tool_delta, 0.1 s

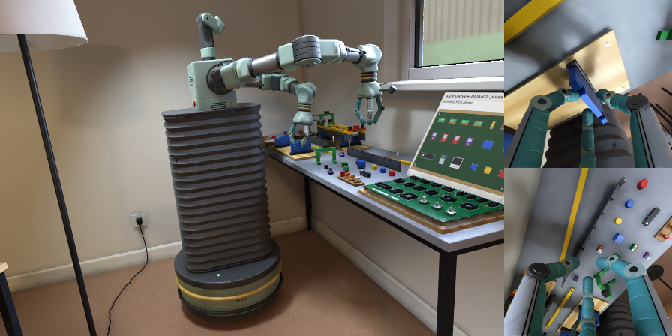R 442 193 1361, 0 100 0, -96 0 -27, 30, tips 0 -23 146, 20 11 146, -20 11 146. L 198 305 1600, -20 97 -11, 29 -5 -96, 30, tips 0 23 147, 19 -12 146, -19 -12 146. Base. Camera 1093, -2 24 97, 100 10 0

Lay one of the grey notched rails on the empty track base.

R497498531500500500499t500500500i500500501m500500501 L497500481500501501501t500500500i501500501m499500501 B500500500
